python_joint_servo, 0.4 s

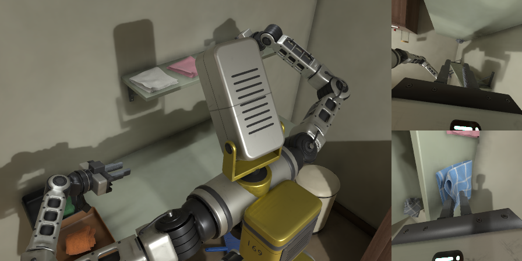R joints 134 76 -100 97 84 -69 96, 520 -427 397, 82 0 -57, 55 27 79, 14. L joints 62 78 -63 112 151 -55 -74, 399 173 219, 9 -95 -31, 100 10 0, 30. Torso joints 322. Base. Camera -303 468 917, 61 -52 -60, -65 -76 0
right.servo_j([2.332, 1.332, -1.746, 1.687, 1.470, -1.210, 1.675])
right.gripper.move(0.014)
left.servo_j([1.081, 1.353, -1.095, 1.949, 2.635, -0.954, -1.300])
left.gripper.move(0.030)
torso.move(0.322)
base.move(0.000, 0.000, 0.000)

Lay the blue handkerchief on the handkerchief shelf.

right.servo_j([2.360, 1.383, -1.715, 1.737, 1.479, -1.268, 1.668])
